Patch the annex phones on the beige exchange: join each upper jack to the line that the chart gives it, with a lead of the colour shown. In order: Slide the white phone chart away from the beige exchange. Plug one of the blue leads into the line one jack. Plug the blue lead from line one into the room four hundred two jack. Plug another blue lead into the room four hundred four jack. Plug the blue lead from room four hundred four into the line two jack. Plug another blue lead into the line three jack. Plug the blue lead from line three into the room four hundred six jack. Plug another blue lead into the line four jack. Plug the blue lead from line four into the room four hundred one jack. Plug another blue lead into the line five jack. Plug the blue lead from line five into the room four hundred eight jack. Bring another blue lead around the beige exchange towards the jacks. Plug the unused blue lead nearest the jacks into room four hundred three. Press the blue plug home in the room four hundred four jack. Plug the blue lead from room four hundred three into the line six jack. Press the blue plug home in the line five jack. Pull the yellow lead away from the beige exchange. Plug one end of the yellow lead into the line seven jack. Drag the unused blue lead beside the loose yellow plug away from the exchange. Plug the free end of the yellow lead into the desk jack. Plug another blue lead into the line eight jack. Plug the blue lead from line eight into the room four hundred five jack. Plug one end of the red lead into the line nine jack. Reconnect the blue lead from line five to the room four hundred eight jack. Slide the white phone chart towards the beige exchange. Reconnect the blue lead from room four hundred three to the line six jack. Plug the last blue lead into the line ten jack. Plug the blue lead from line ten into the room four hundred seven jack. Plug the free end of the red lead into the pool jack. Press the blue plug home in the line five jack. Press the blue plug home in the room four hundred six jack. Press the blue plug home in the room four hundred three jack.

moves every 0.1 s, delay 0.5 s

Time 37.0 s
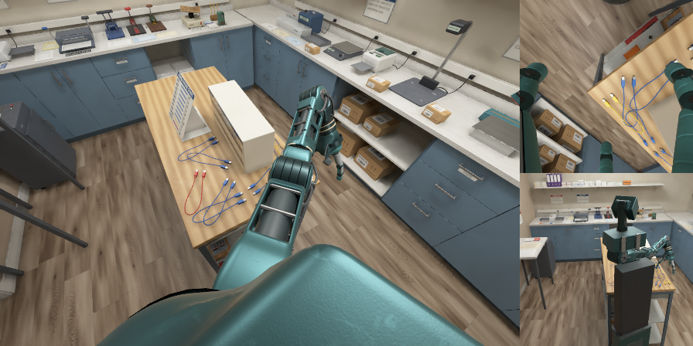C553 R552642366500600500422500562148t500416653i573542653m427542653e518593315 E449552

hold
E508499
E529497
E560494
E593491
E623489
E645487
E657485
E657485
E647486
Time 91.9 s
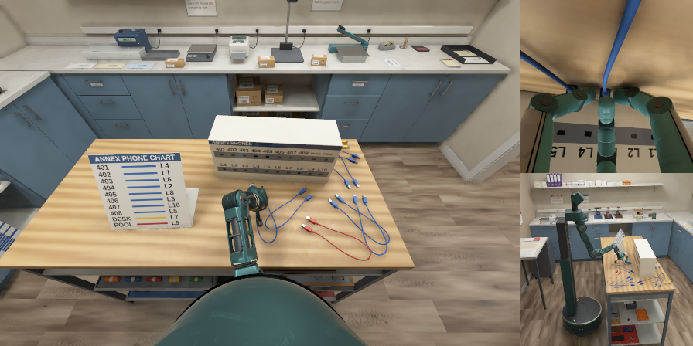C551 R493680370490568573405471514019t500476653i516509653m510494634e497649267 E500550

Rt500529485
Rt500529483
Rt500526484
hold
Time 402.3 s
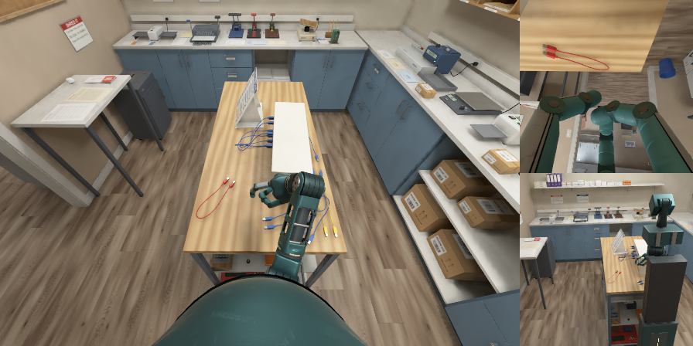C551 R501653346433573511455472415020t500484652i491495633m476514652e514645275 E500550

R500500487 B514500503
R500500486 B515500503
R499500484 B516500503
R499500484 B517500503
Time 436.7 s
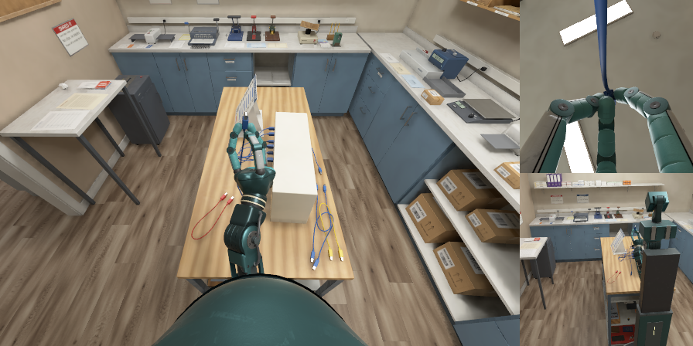C551 R494576342489423563442453433009t500492652i517510656m510494634e502653243 E500550

R514506492502507518500
R516506493503506518500
R515507496504505518500
R511511504503504518500
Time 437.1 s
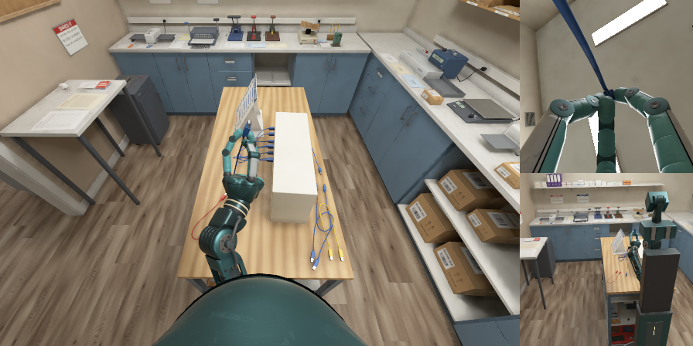C551 R494581340513430570450434443009t500492652i517510656m510494634e501653245 E500550

R506517512502503518500
R500521518500501517500
R496522521499500515500
R493521522499500514500
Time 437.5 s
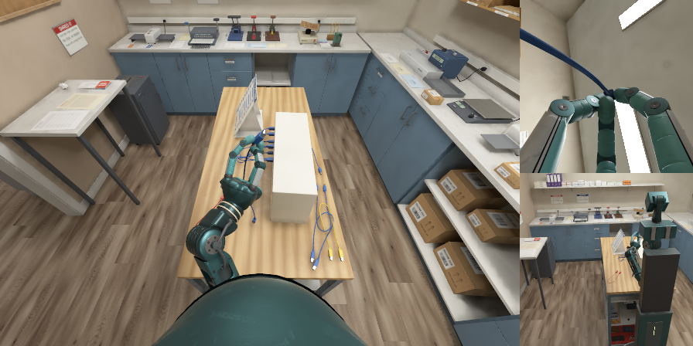C551 R501584337537435567464424447009t500492652i517510656m510494634e499652248 E500550

R493520523500499513500
R493519523500499512500
R494518524500499510500
R495518525500499509500
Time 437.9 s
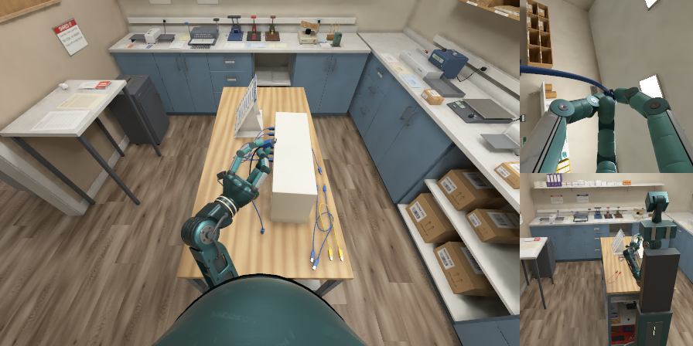C551 R504591341555446563481418446009t500492652i517510656m510494634e495652253 E500550

R497518526500499509500
R499517526500499508500
R501517526500499508500
R501517526500499508500
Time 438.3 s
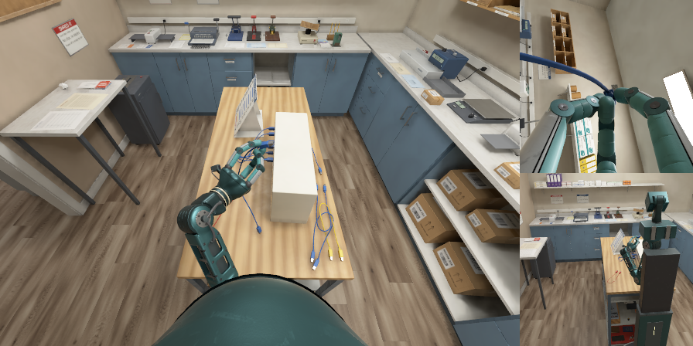C551 R502600350564457563497416446009t500492652i517510656m510494634e491650259 E500550

R501516525500500508500
R500516525500500509500
R499516525500499509500
R499516526500499510500
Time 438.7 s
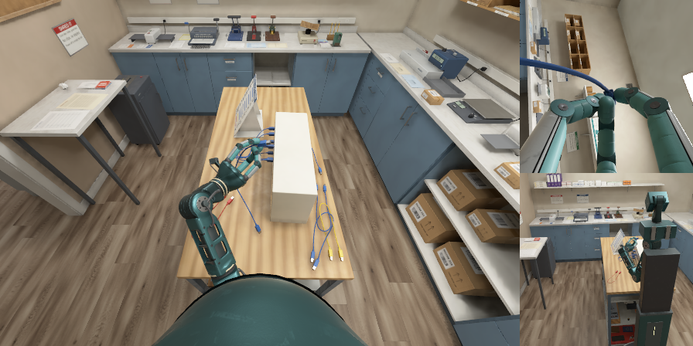C551 R500607361569465564508417445009t500492652i517510656m510494634e489648266 E500550

R498518526500499510500
R499517526500499511500
R498516524500499510500
R499509515500500507500
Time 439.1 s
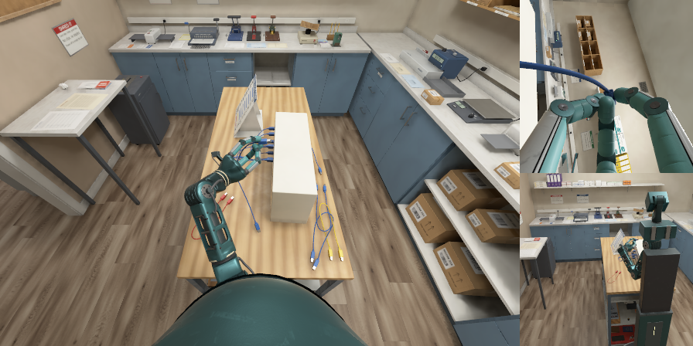C551 R500615371573473563518418445009t500492652i517510656m510494634e487646272 E500550

hold
R500500500
hold
hold
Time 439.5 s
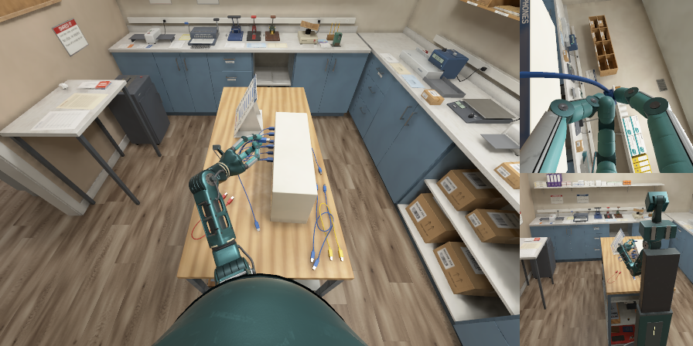C551 R500622382575484564530422445009t500492652i517510656m510494634e486642279 E500550

hold
hold
R499506511501500504500
R499512520501500509500
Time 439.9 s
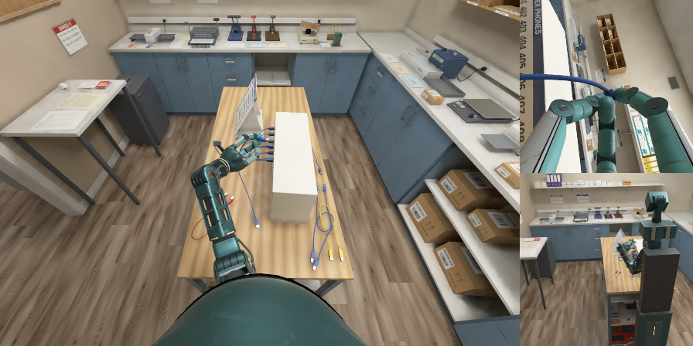C551 R499625386576488564534424445009t500492652i517510656m510494634e485640282 E500550

R499511520501500509500
R499508513501500506500
R500504507
R500501502500499501500
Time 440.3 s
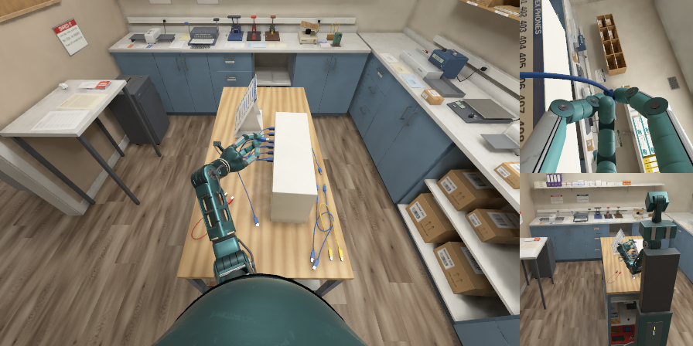C551 R499625386576488564534424445009t500492652i517510656m510494634e485640282 E500550

hold
hold
hold
hold
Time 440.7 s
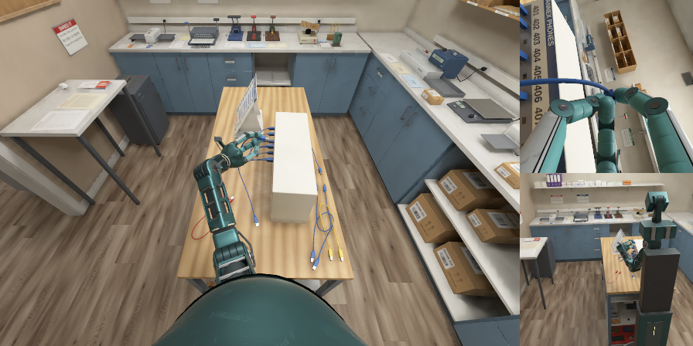C551 R499629393577495563542429444009t500492652i517510656m510494634e485637287 E500550

hold
hold
hold
hold
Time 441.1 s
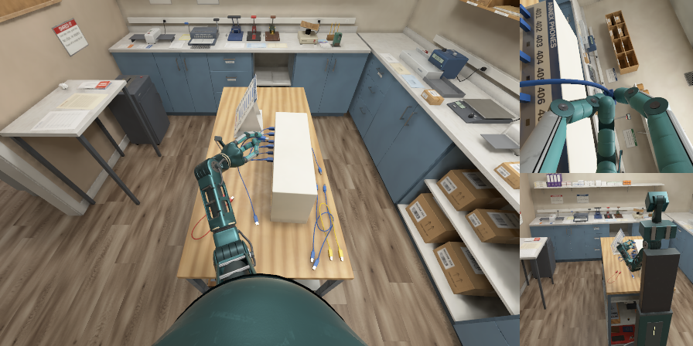C551 R499629394577496564543429444009t500492652i517510656m510494634e485637288 E500550

hold
hold
hold
hold
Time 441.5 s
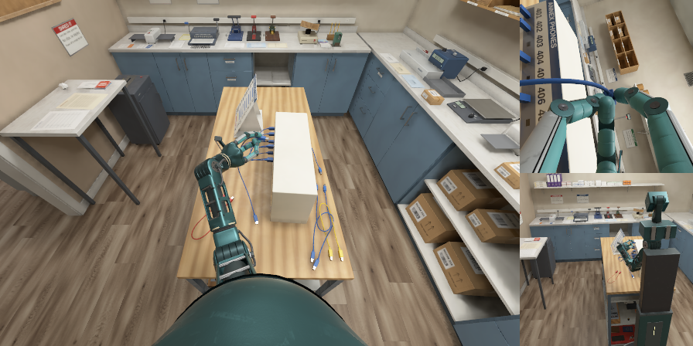C551 R499630394577496564543429444009t500492652i517510656m510494634e485637288 E500550

R500501500
R500506500e500506500
R500512500e500512500
R500518500e500518500
R500522500e500520500
R500527500e500522499
R500524499e500522499
